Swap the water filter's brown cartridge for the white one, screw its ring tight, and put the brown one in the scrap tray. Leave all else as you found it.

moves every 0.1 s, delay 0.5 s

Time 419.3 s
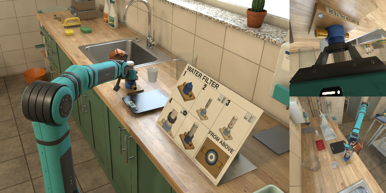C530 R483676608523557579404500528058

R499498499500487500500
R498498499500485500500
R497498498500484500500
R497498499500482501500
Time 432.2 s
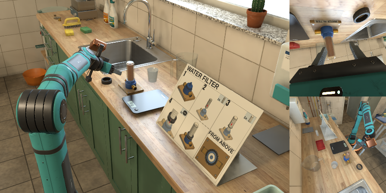C530 R463662597550557566420500560072

R519504521
R513504516
R509502510500500500503
R505500504
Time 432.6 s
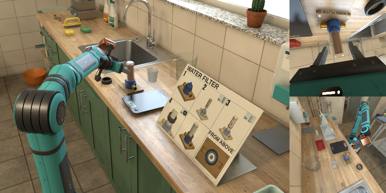C530 R473661596549557566420500560066

R502499501500500500495
hold
hold
hold
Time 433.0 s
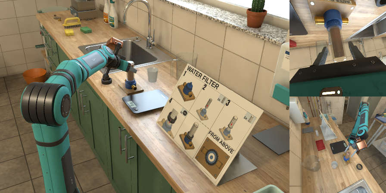C530 R482663606549557565420500560066

hold
hold
R500499498500500500460
R500499498500500500460
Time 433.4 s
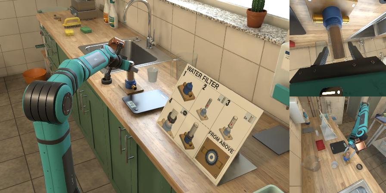C530 R484664607549558565420500560064

R500498498501500500460
R500498499501500500490
R500498499500500500490
R499499499500500500490
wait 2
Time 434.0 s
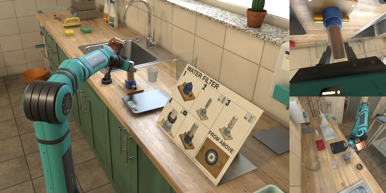C530 R484664607549558565420500560042

hold
hold
hold
R500494499
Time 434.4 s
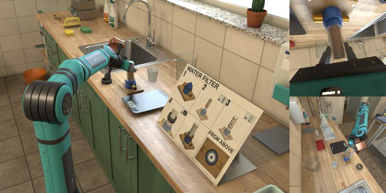C530 R484664607549558565420500560042

R500488499
R500480499
R500474499
R499468499
R499464499
R499461499
R499461500
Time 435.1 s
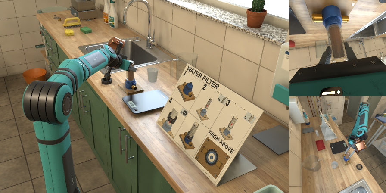C530 R483663607549557565420500560042

R499462502
R498465505
R495476514
R491490524
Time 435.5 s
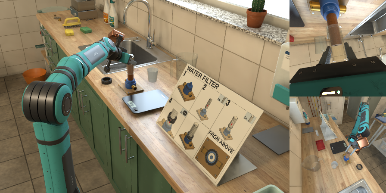C530 R483654607549557565420500560042

R489500531
R489505533
R489505532
R489508533
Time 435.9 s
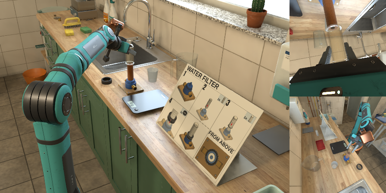C530 R483639608549558565420500560042

R488511533
R487514531
R488518526
R489522522
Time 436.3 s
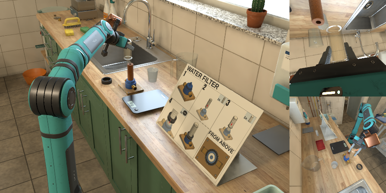C530 R480638619549558565420500560042

R491525519
R492528517
R495532513
R496534510
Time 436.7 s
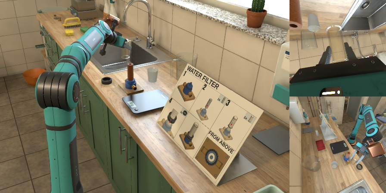C530 R476642631549558565420500561042

R497534505
R498532502
R498529499
R498525498
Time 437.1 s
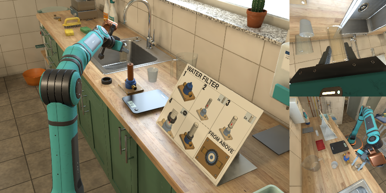C530 R472651639549557565420500560042

R499521498
R499518498
R500514499
R499511499
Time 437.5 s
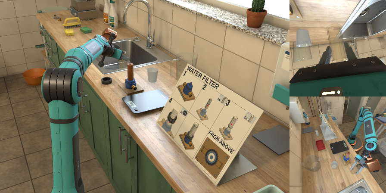C530 R471664642549557565420500560042

R500507499
R500505499
R500502499
R500501499
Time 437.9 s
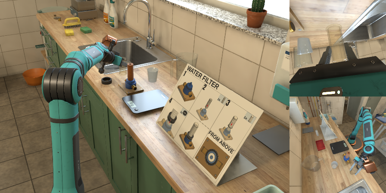C530 R471673642549557566420500560042

hold
R500499498
hold
hold
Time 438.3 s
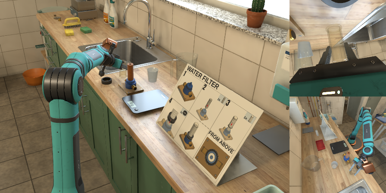C530 R471677642549557565420500560042

hold
R500499499500500500514
R499499499500500500524
hold
hold
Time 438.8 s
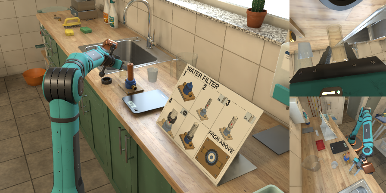C530 R471678642549557565420500560042

R498497496
R495496493
R491494488
R488492485
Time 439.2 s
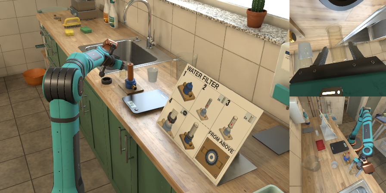C530 R471678642549557565420500560066

R486489481
R485487479
R486488480
R488490483
R492494490
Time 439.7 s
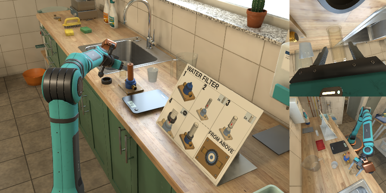C530 R469677640549557565420500560066

R496496495
hold
hold
R499496495
